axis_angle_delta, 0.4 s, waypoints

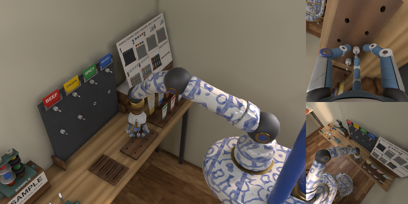R 603 -15 35, 0 0 -100, 100 -4 0, 35, tips 0 -26 146, 22 13 147, -22 13 147. Base. Camera 38 791 1088, 39 -65 -65, -86 -51 0

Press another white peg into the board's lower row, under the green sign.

position: -0.1 0.1 -0.4; rotation: 0.19 -0.97 0.14 0.1; gripper: 3.1; thumb: 0.0 0.3 -0.1; index: -0.3 -0.2 -0.1; middle: 0.3 -0.1 -0.1
